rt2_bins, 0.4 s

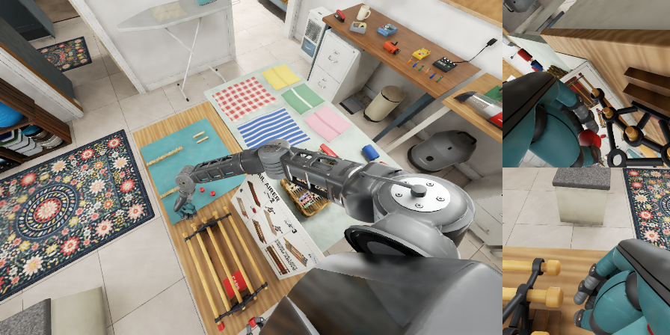R 482 43 945, -51 3 -86, 50 82 -27, 5, tips 15 37 124, 23 57 125, 6 57 125, -10 40 66. L 29 136 984, 95 -31 0, 28 86 42, 14, tips 16 -33 124, 25 -60 125, 7 -63 125, -10 -42 56. Base. Camera 200 -45 1733, 28 -31 -91, -74 -67 0

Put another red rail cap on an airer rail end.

0 114 133 125 128 128 128 241 128 128 128 128 128 128 128 128 128 128 128 128 139 173 92 128 129 127 254 128 128 128 128 128 128 128 128 128 128 128 128 128 128 128
